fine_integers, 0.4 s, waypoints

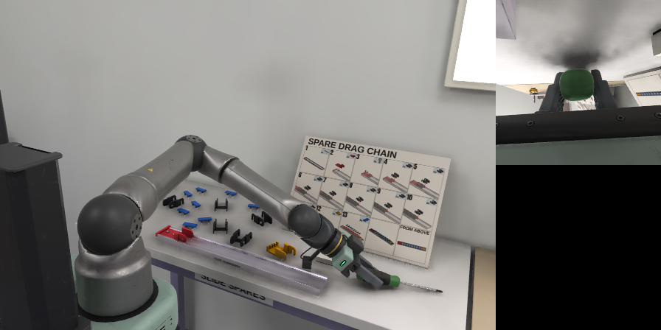R 449 -434 23, 26 -76 -59, 94 33 0, 32. Base. Camera -469 -567 603, 83 45 -32, 48 -88 2
44912,-43433,2270,13236,18697,-6765,3184,0,0,0

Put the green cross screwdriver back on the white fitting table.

44803,-43243,1778,13257,18731,-6749,2951,-1,19,4
